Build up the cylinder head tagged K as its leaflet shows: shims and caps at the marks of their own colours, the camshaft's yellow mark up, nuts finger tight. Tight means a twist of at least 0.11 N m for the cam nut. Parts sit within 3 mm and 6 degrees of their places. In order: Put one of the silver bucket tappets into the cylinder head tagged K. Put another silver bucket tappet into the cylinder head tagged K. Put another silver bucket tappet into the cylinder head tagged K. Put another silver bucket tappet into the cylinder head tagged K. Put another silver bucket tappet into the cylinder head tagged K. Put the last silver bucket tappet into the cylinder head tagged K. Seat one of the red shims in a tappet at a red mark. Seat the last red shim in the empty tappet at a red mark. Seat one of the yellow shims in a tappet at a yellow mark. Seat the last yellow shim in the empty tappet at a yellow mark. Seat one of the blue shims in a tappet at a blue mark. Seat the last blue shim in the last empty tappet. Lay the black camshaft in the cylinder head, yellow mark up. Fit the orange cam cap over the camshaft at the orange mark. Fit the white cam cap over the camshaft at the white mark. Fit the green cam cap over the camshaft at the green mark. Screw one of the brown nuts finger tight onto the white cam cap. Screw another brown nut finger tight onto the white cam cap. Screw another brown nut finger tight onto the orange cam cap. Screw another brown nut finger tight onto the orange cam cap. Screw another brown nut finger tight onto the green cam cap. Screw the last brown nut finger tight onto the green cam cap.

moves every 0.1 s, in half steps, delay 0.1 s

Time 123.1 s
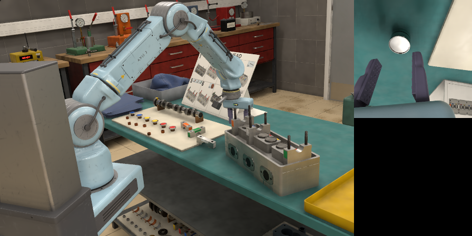C518 R539615575500600500414500550047e491514533

R500510500
R501518498
R501524498500502500500
R501528498
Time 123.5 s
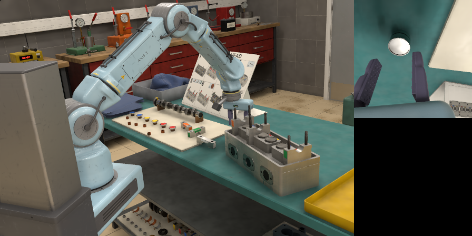C518 R539618575500600500414500551047e492516533

R503532500
R504530498
R504526498
R501518498
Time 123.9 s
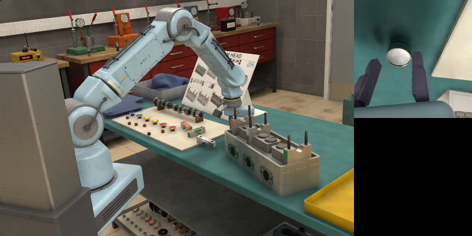C518 R539625574500600500414500551047e494520535

R501512498
hold
hold
R500500500501500498460
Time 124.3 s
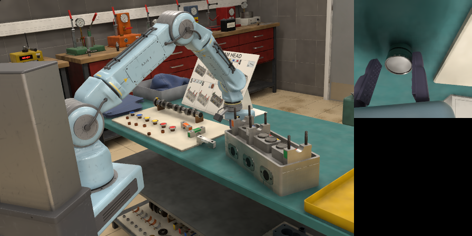C518 R540627574500600500414500551047e494521535

R500500500503500500460
R500500500502500501460
R500500500499500502461
hold
